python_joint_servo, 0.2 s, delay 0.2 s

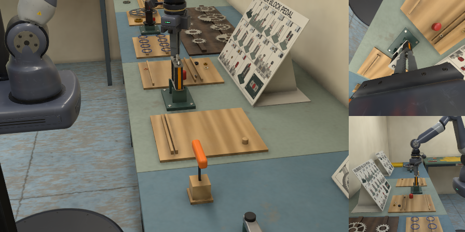R joints -6 29 92 0 59 -144, 482 47 1005, 0 0 -100, 50 87 0, 9. Torso joints 540. Base. Camera 295 -1205 1456, 13 87 -47, 99 -15 -2
arm.servo_j([-0.108, 0.510, 1.601, 0.001, 1.033, -2.511])
arm.gripper.move(0.009)
torso.move(0.540)
base.move(0.000, 0.000, 0.000)

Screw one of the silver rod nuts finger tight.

arm.servo_j([-0.113, 0.506, 1.606, -0.006, 1.028, -2.015])
arm.gripper.move(0.007)
